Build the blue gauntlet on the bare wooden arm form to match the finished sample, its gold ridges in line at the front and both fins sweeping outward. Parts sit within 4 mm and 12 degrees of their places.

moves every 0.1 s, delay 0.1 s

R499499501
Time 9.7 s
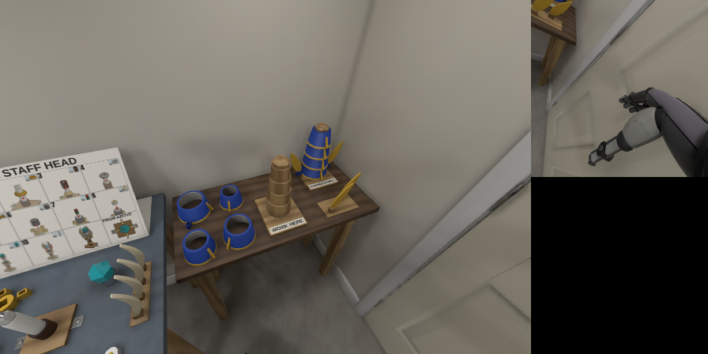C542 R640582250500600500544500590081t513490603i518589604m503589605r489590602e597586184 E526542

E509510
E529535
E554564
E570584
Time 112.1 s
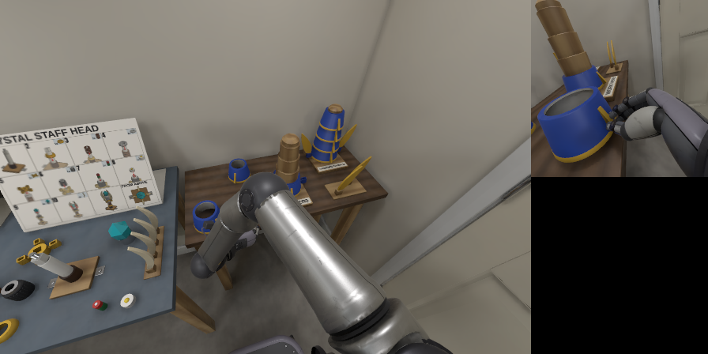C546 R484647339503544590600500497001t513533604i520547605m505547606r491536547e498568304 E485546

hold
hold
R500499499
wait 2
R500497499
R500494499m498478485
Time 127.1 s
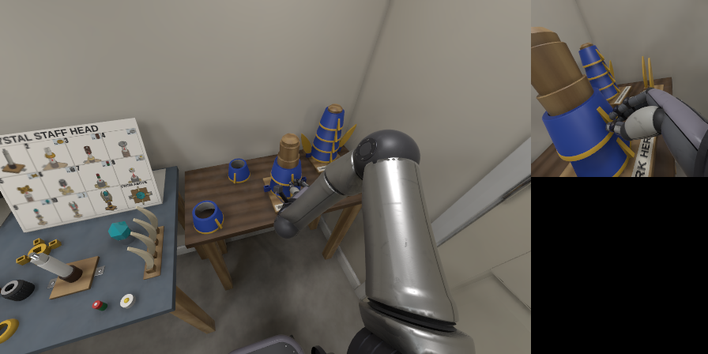C546 R523629366473535590595497530001t513532605i519546605m505545605r491536547e545552310 E485546

R499507499
R499507499
R499506499
R499504499
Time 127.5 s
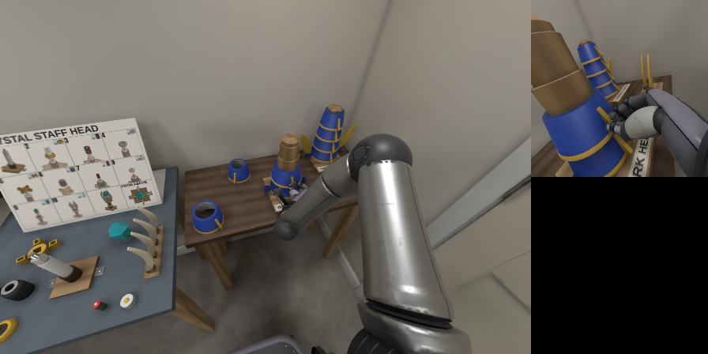C546 R523632366473535590595497530001t513532605i519546605m505545605r491536547e545555311 E485546

R499502499
hold
hold
hold
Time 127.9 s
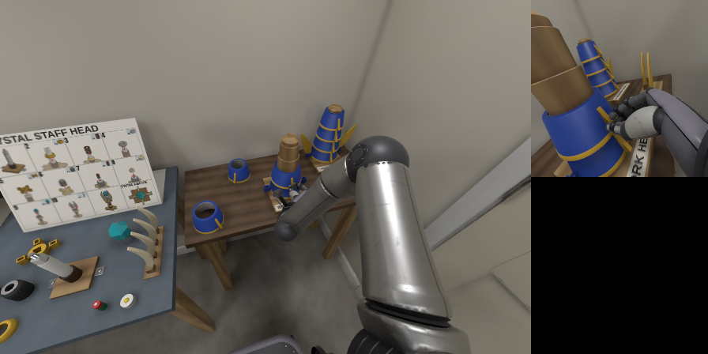C546 R523632366473535590595497530001t513532605i519546605m505545605r491536547e544555311 E485546

Rt501523490i499490496m499488493
Rt499500500i500499500m500499500
Rt500499500i500502500m501501500
Rt500498500i499503500m501503500
Rt500498499i500504499m500504499
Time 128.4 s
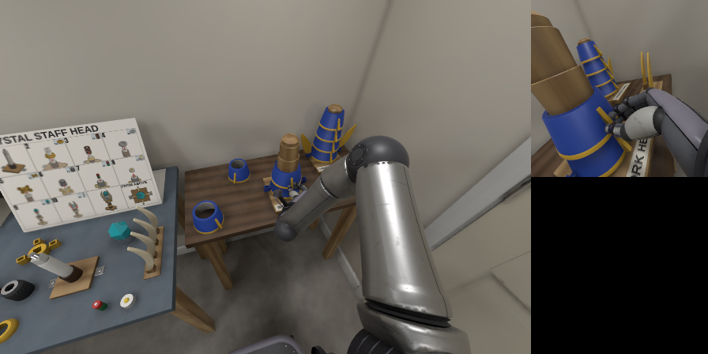C546 R523632366473535590595497530006t513529605i519548605m505547605r491536547e544555311 E485546

Rt500492499i500508500m500508500r500499502
Rt500486499i500515500m500515500r500499504
Rt500488500i500511501m500512501r500498505
Rt500493500r500499505
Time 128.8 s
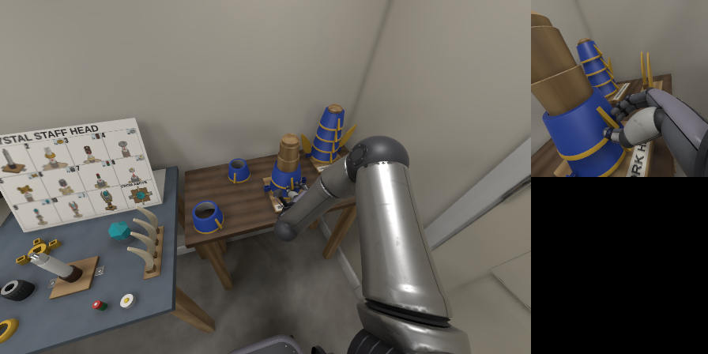C546 R523632366473535590595497530030t512518605i519561605m505560605r491535551e544555311 E485546

Rt500498500r500499504
Rm500501500r500500503
hold
Rr500500501
hold
R500499497
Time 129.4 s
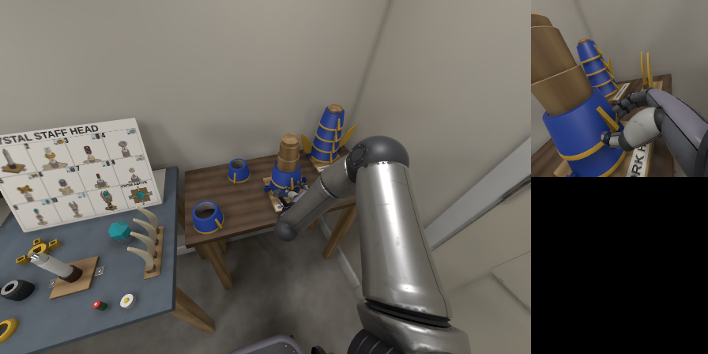C546 R523632366473535590595497530034t512516605i520562606m505563605r491534555e544555311 E485546

R501499493
R503498488
R504497484
R505497482
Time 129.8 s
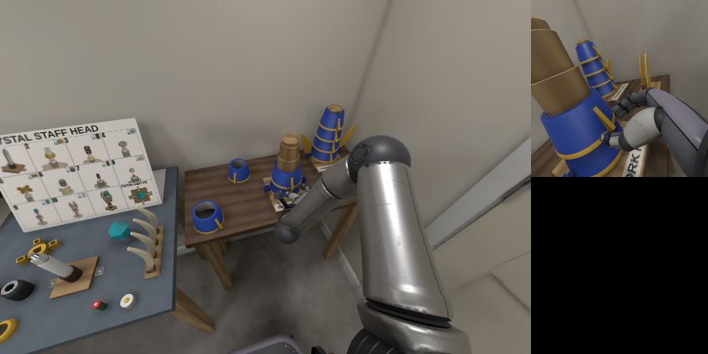C546 R524632363473535590595497530034t512516605i520562606m505563605r491534555e545555311 E485546

R504497482
R503497485
R502497488
R501498492
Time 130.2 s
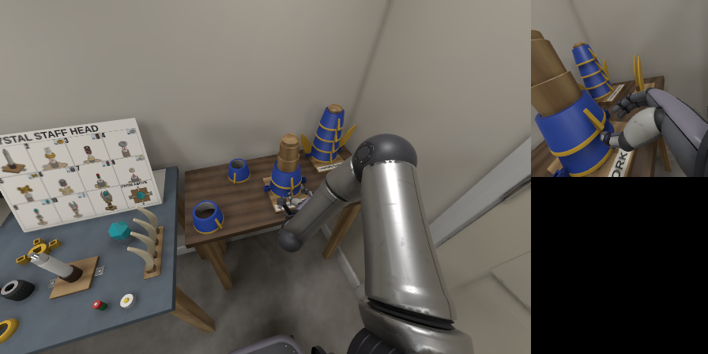C546 R526631357473535590595497530034t512516605i520562606m505563605r491534555e546554310 E485546

hold
hold
hold
R493499493499497500500
R487500487498495500500
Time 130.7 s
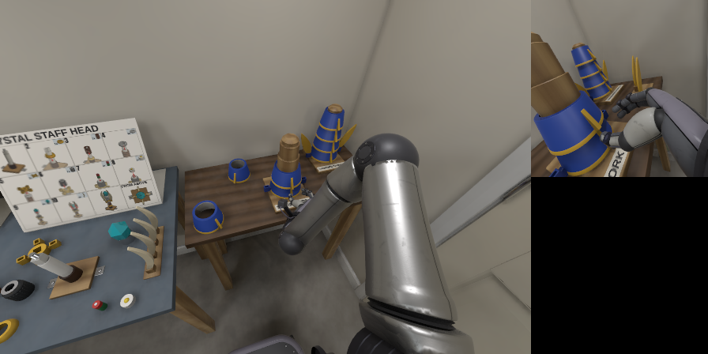C546 R526631356473535590595497530034t512516605i520562606m505563605r491534555e546553310 E485546

R478500480498492500500
R471502476497489499500
R463504473496487499500
R458505472495485499500
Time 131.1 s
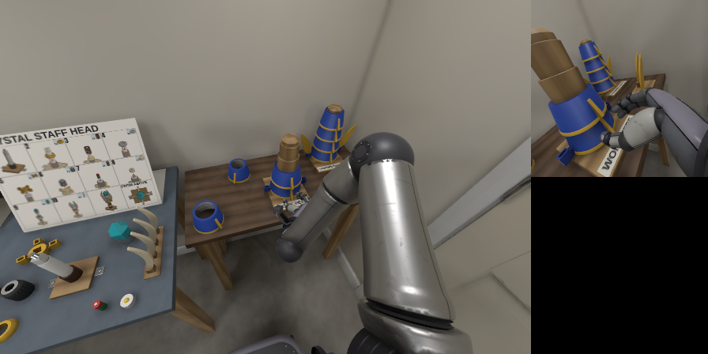C546 R518632350464538585592498540034t512516605i520562606m505563605r491534555e542553311 E485546

R454507474496484500500
R452507478496483500500
R450509482497484500500
R449510484498484499500
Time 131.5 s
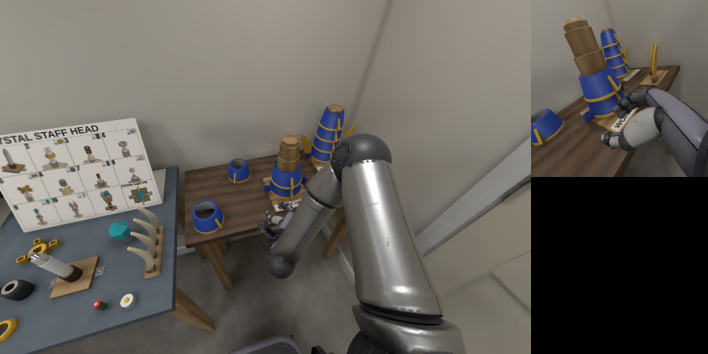C546 R502635341449542575582500557034t512516605i520562606m505563605r491534555e534555312 E485546

R449512486499485499500
R450514487500485499500
R452515489500485500500
R454516491500486500500
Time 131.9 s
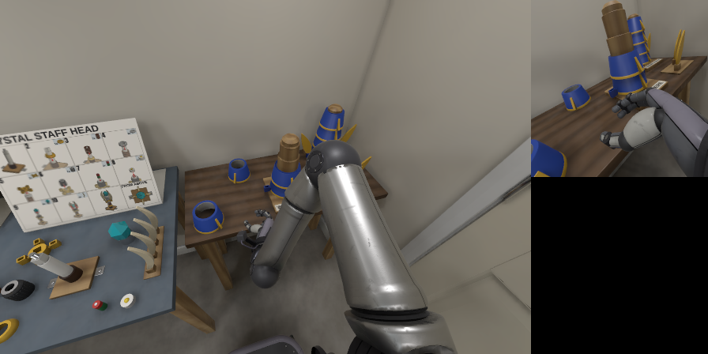C546 R484639336436543564571500571034t512516605i520562606m505563605r491534555e523560312 E485546

R460515494499488500500
R466513496499490500500
R474511497500492500500
R480508498500494500500
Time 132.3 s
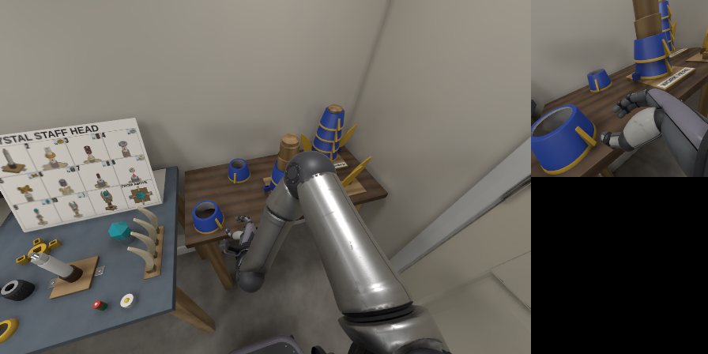C546 R470644334428544554560500580034t512516605i520562606m505563605r491534555e516565311 E485546

R488504499
hold
R499500499
hold
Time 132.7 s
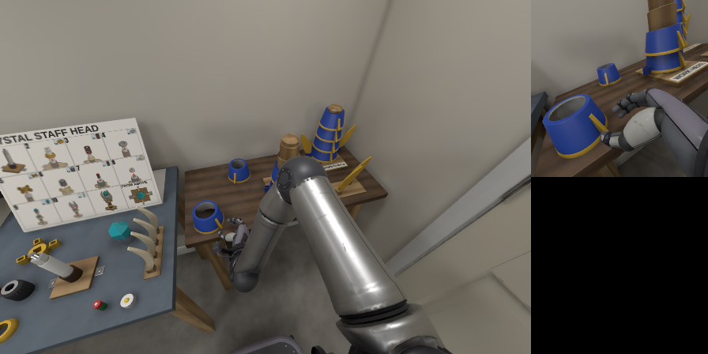C546 R466646334426544551557500582034t512516605i520562606m505563605r491534555e515566311 E485546

hold
hold
hold
R501500500
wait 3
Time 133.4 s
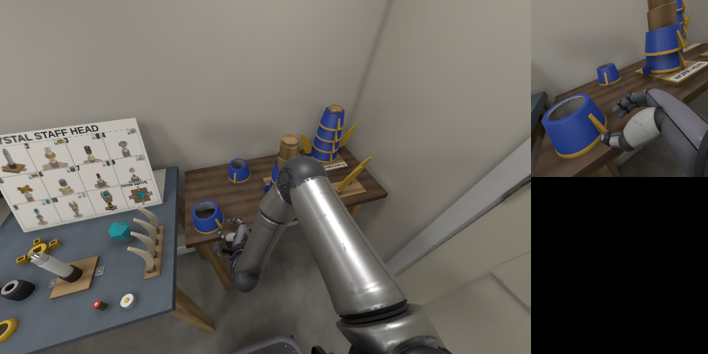C546 R466646334426544551557500582034t512516605i520562606m505563605r491534555e515566311 E485546

R495505503
R489511507
R484513510
R482512511
R487507507
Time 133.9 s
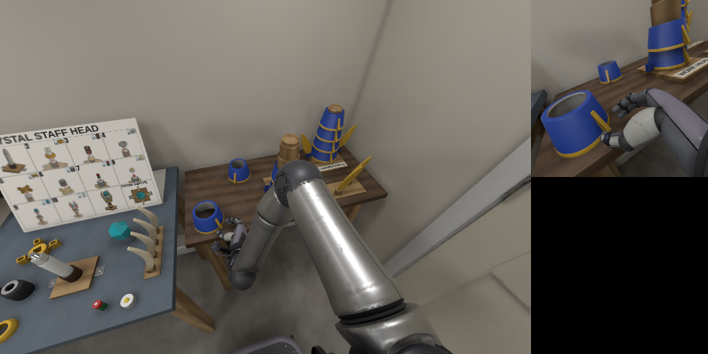C546 R462650336426544551557500582034t512516605i520562606m505563605r491534555e512570311 E485546

hold
hold
hold
Rt500505500i500495500m500496500
Ri500494500m500495500
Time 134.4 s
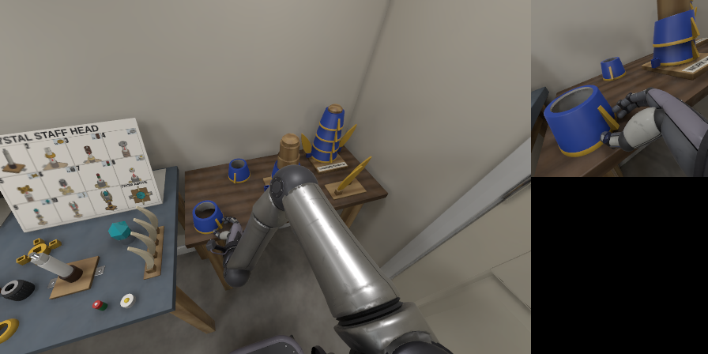C546 R460651338426544551557500582034t512516605i520562606m505563605r491534555e512571311 E485546

Rt500505500i500494500m500495500
Rt500505500i500494500m500495500
Rt500504500i500494500m500495500
Rt500504500i500494500m500495500
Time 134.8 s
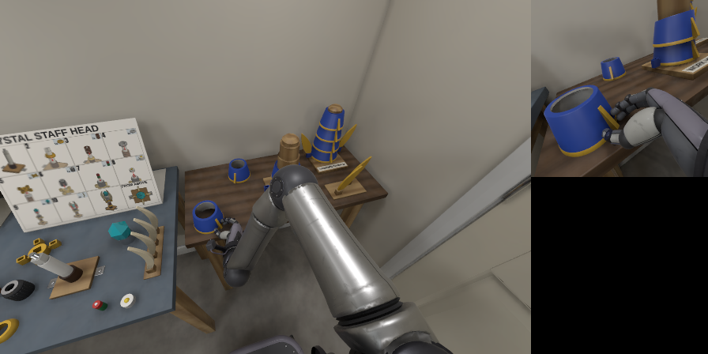C546 R460651338426544551557500582021t513522605i520554606m505556605r491534555e512571311 E485546

Rt500504500i500494500m500495500
Rt500505500i500494500m500495500
Rt500505500i500494500m500495500
Rt500505500i500493500m500495500
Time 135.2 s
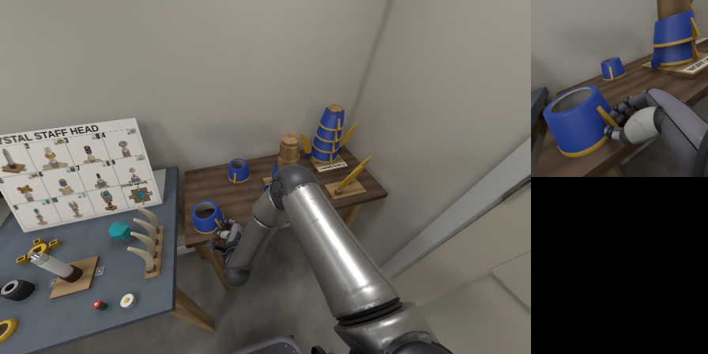C546 R460651338426544551557500582009t513527605i520548606m505550605r491534555e512571311 E485546

Ri500496499m500495500
Rt500500499i500498499m500495500
Rt500509497i499494498m500497498
Rt503526489i496486494m499490494r500500498
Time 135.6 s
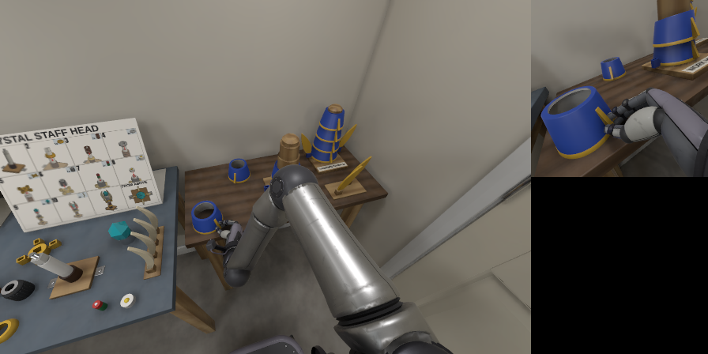C546 R460651338426544551557500582006t513527605i520545606m505545606r491534555e512571311 E485546

Rt505539478i494479490m499485489
Rt507541474i494477488m499482488r500500497
R500500500t507540474i495476487
Ri494477487r500500498
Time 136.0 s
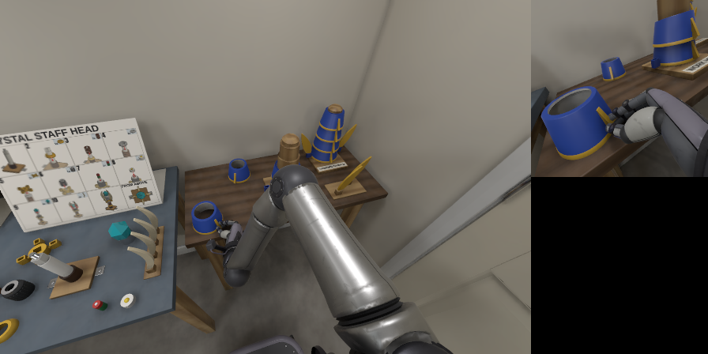C546 R460651338426544551557500582001t512530604i520544606m504545605r491534553e512571311 E485546

Rr500500498
R500498499r500500498
R500496499
R499494499r500501498
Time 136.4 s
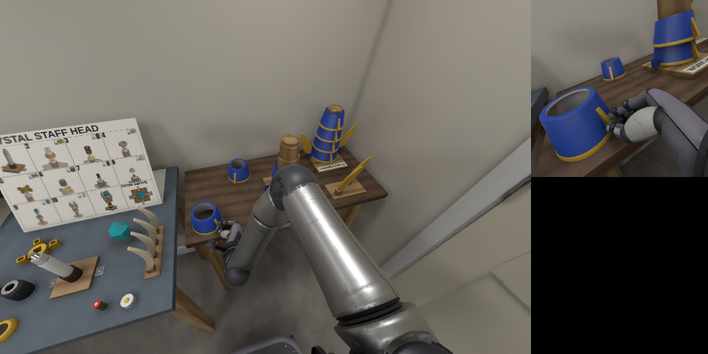C546 R460651338426544551557500582001t512530604i520544606m505545605r491534550e512570311 E485546

R499492499
R500491499
R500491500r500501498
R500491500
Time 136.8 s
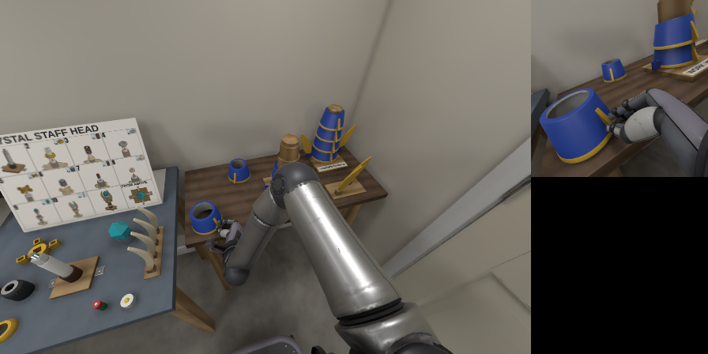C546 R460649338426544551557500582001t512530604i520544606m505545605r491535549e512568311 E485546

R500493500
R500494499
R500495499
hold
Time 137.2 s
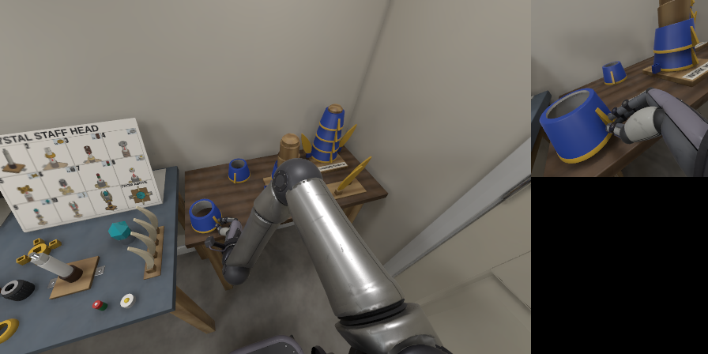C546 R460646338426544551557500582001t512530604i520544606m505545605r491535547e513566311 E485546

hold
hold
R500497500
R500493500501501500500
R501490500
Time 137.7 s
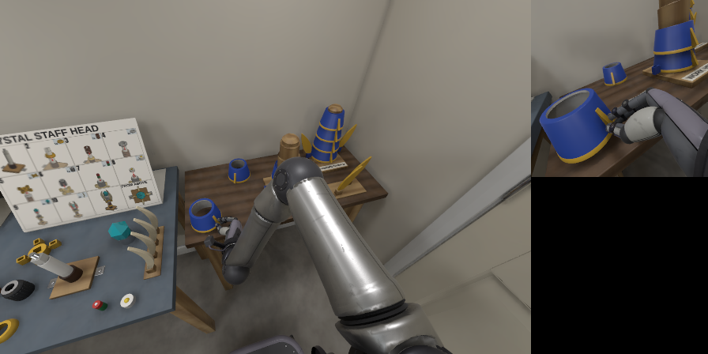C546 R460645338426544551557500582001t512530604i520544606m505545605r491535547e513565311 E485546

R501487500502502501500
R502485500502502502500
R502484500503503502500
R502485500
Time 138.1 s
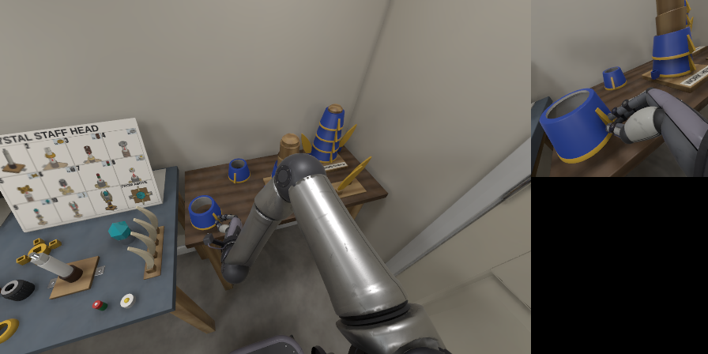C546 R461641338427542554559499581001t512530604i520544606m505545605r491535547e514563310 E485546

R501487501502502501500
R501489501
R501493500501501501500
hold
